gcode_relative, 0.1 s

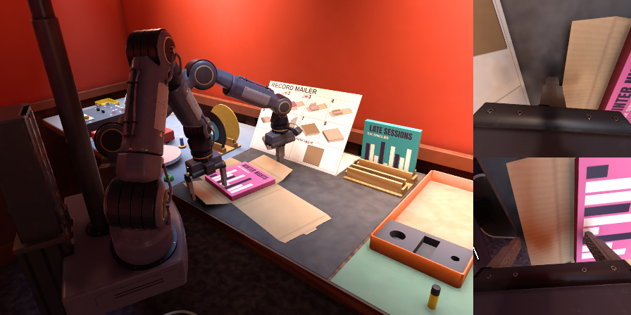R 311 89 35, 7 1 -100, 98 16 7, 110. L 635 174 24, 0 0 -100, -99 -16 0, 0. Base. Camera 27 -864 623, 34 83 -43, 91 -41 -6

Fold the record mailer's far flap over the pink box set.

T1 G91 G1 X-0.3 Y-0.4 Z-2.0 A-0.3 B0.3 C0.0 S109.6
T2 G91 G1 X-3.1 Y-0.5 Z-1.1 A-0.3 B2.1 C0.0 S0.0
